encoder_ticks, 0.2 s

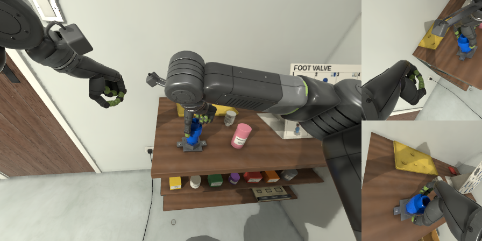R joints 125 25 -86 105 76 -114 112, 530 -106 931, 0 0 -100, 77 -64 0, 67, tips 15 6 124, 24 87 125, 6 87 125, -10 40 65, -22 40 58. L joints 113 38 -57 99 82 -95 30, 549 131 1014, 0 0 -100, -87 50 0, 0, tips 17 -40 106, 19 -50 107, 7 -44 67, -10 -42 59, -21 -41 54. Torso joints 120. Base. Head -8 22. Camera 226 -12 1200, 78 -12 -61, -13 -99 4
3471,2334,1067,3237,2912,751,3320,67,15,6,124,24,87,125,6,87,125,-10,40,65,-22,40,58,3337,2477,1403,3171,2984,967,2385,0,17,-40,106,19,-50,107,7,-44,67,-10,-42,59,-21,-41,54,120,0,0,2048,1962,2300

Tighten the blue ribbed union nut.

3481,2345,1063,3249,2913,772,3291,67,15,6,124,24,87,125,6,88,125,-10,40,65,-22,40,59,3342,2476,1405,3170,2986,964,2385,0,17,-43,104,19,-48,106,7,-44,67,-10,-41,60,-21,-40,54,119,0,0,2048,1962,2300
